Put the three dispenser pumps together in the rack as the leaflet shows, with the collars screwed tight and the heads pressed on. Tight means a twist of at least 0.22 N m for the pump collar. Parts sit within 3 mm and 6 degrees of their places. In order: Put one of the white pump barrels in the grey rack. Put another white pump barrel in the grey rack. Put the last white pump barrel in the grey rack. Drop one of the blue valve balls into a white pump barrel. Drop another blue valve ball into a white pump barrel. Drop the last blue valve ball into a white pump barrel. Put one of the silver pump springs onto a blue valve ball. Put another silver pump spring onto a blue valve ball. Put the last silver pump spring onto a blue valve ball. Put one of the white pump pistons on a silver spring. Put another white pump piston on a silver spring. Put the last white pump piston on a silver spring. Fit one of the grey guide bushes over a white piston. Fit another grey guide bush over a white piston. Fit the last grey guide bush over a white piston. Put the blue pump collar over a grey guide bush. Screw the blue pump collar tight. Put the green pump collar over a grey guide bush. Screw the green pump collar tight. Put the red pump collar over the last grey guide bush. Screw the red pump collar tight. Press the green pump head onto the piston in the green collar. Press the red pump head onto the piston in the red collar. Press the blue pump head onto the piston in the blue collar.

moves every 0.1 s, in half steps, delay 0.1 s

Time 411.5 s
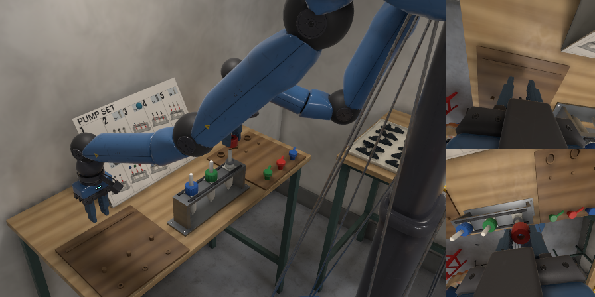C533 R504677529500600501566499575038e580636514 L411707477500600500567500575030e481620449

R498514494
R498516497
R499520498
R502520499
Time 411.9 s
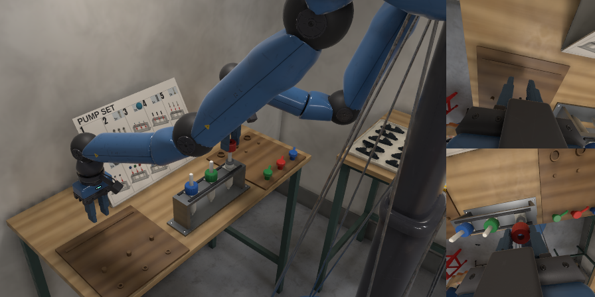C533 R503681528500600500566499575038e581637514 L411707477500600500567500575030e481620449

R502518499
R502514499
hold
hold
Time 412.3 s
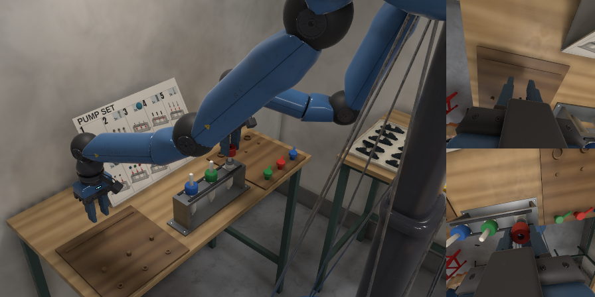C533 R503685528500600500566499575038e581637514 L411707477500600500567500575030e481620449

R500500500
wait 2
R501500502
R501504502
R501508502
R501508502
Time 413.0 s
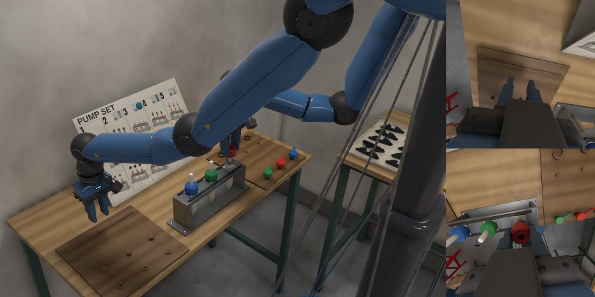C533 R503685528500600500566500575038e582637514 L411707477500600500567500575030e481620449

R501508502
R500510500
R500510500
R500510500
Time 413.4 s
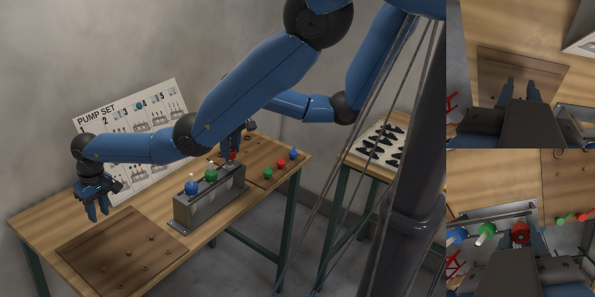C533 R503688528500600500566499575038e582637514 L411707477500600500567500575030e481620449

R500510500
R500510500
R500508500
R502508499
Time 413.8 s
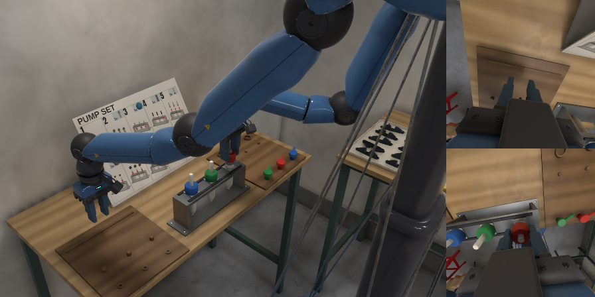C533 R503690528500600500566499575038e582637514 L411707477500600500567500575030e481620449

R502510499
R500510500
R500508500
R500508500
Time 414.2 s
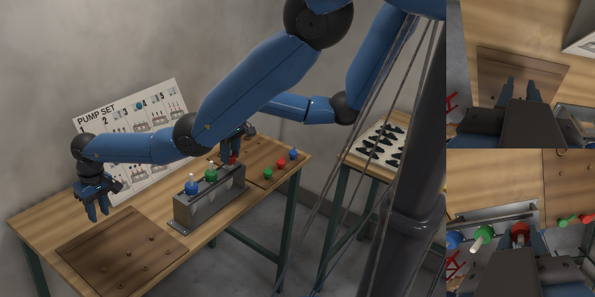C533 R503692528500600500566499575038e582637514 L411707477500600500567500575030e481620449

R500510500
R502510499
R502510499
R500510500
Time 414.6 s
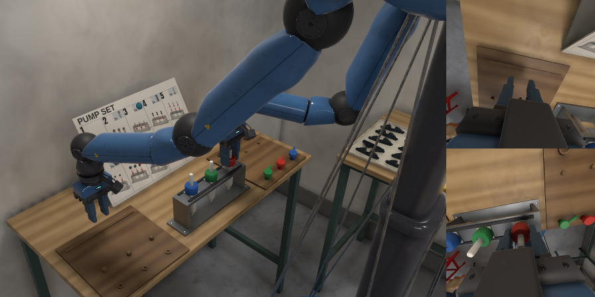C533 R503694528500600500566500575038e582637514 L411707477500600500567500575030e481620449

R500500500
hold
hold
hold
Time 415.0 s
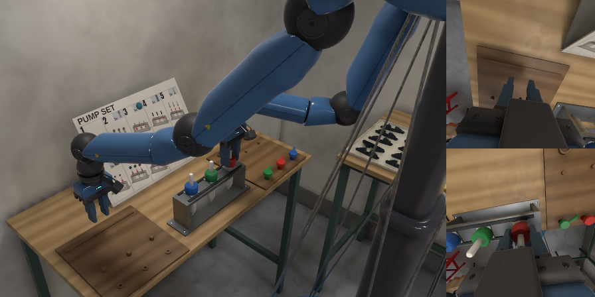C533 R503694528500600500566500575038e582637514 L411707477500600500567500575030e481620449

hold
hold
R501500502500500500506
hold
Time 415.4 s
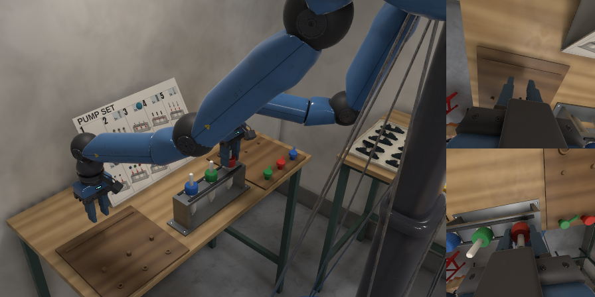C533 R503694528500600500566500575038e582637514 L411707477500600500567500575030e481620449

hold
hold
hold
hold
hold
R500500500
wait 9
R500500500500504500500
R500500500500516500500
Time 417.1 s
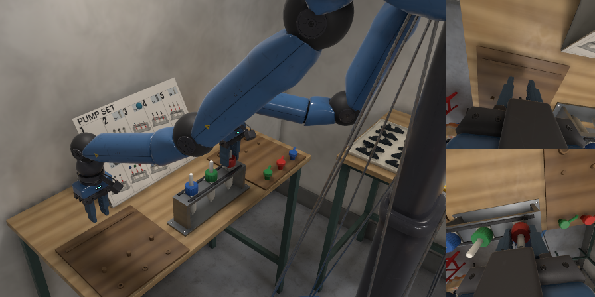C533 R503694528500600500567500575038e582637514 L411707477500600500567500575030e481620449

R500500500500526500500
R500500500500530500500
R501500502500532500500
R501500502500530500500
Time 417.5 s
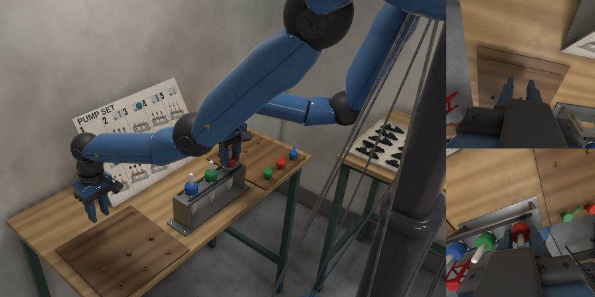C533 R503694528500600500581500558038e582637514 L411707477500600500567500575030e481620449

R500500500500530500500
R500500500500530500500
R500500500500530500500
R500500500500530500500
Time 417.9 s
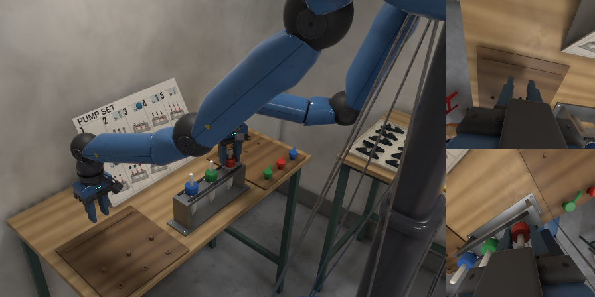C533 R503694528500600500592500538038e582637514 L411707477500600500567500575030e481620449

R500500500500530500500
R500500500500530500500
R500500500500530500500
R501500502500530500500
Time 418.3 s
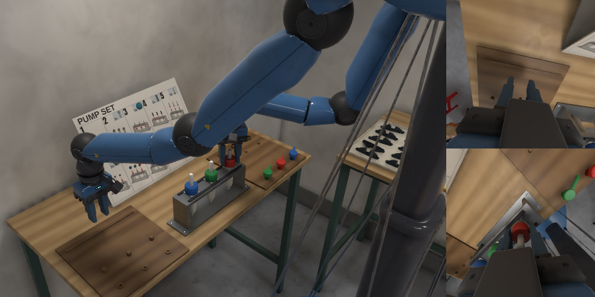C533 R503694528501600500599499516038e582637514 L411707477500600500567500575030e481620449

R501500502500530500500
R500500500500530500500
R500500500500530500500
R500500500500530500500
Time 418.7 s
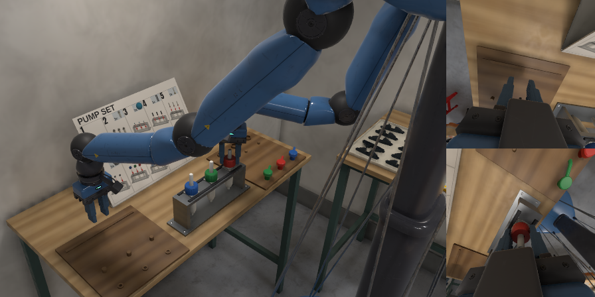C533 R503694528501600500600499493038e582637514 L411707477500600500567500575030e481620449

R500500500500528500500
hold
R500500500500504500500
hold
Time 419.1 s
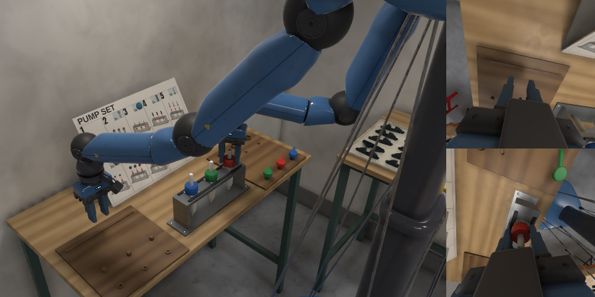C533 R503694528501600499598499480038e582637514 L411707477500600500567500575030e481620449

hold
R501500502500508500500
R501500502500530500500
R500500500500552500500
R500500500500560500500
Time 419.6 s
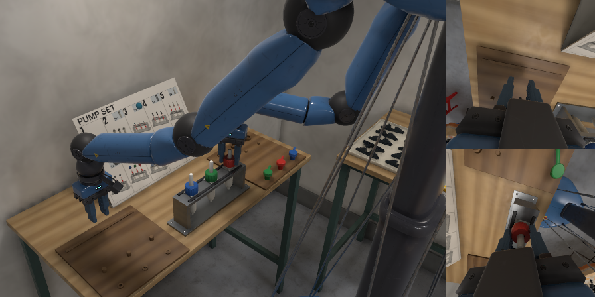C533 R503694528500600499594499465038e582637514 L411707477500600500567500575030e481620449

R500500500500560500500
R500500500500560500500
R500500500502560499500
R501500502502560499500
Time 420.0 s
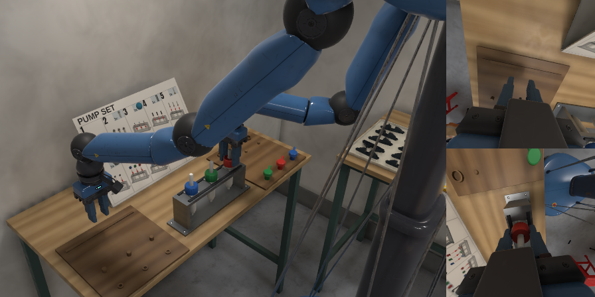C533 R504694528500600499568499427038e582637514 L411707477500600500567500575030e481620449

R501500502501562502500
R501500502501554502500
R501500502500530500500
hold
